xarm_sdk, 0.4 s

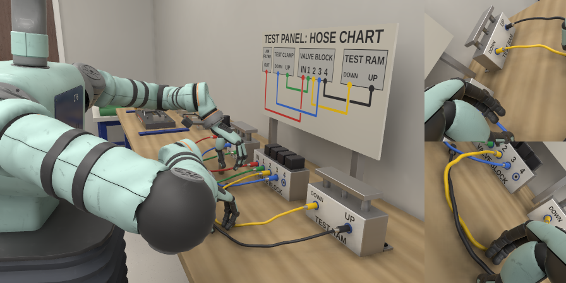R 411 -40 14, 0 0 -100, 90 43 0, 22, tips 12 22 104, 20 56 106, 5 57 105. L 459 138 95, 0 0 -100, -92 40 0, 21, tips 13 -23 104, 20 -56 106, 5 -56 106. Base. Camera 334 -733 411, 9 96 -27, 100 -9 0
right.set_servo_cartesian([410.7, -40.4, 13.5, 179.9, 0.2, 115.4])
right.set_gripper_position(228)
right.move_thumb(12.5, 22.3, 104.2)
right.move_index(19.9, 56.4, 105.5)
right.move_middle(5.1, 56.8, 105.1)
left.set_servo_cartesian([458.5, 137.8, 94.6, 180.0, -0.1, -113.7])
left.set_gripper_position(220)
left.move_thumb(13.0, -22.8, 104.3)
left.move_index(19.7, -56.2, 105.7)
left.move_middle(5.3, -56.4, 105.5)
base.move(0.0, 0.0, 0.0)

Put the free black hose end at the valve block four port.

right.set_servo_cartesian([410.8, -40.1, 10.9, 179.8, 0.1, 115.5])
right.set_gripper_position(168)
right.move_thumb(12.5, 25.8, 104.2)
right.move_index(19.7, 52.1, 105.4)
right.move_middle(5.1, 52.8, 105.1)
left.set_servo_cartesian([458.5, 137.9, 94.5, 180.0, -0.1, -113.7])
left.set_gripper_position(224)
left.move_thumb(13.1, -22.4, 104.4)
left.move_index(19.6, -56.1, 105.7)
left.move_middle(5.3, -56.5, 105.6)
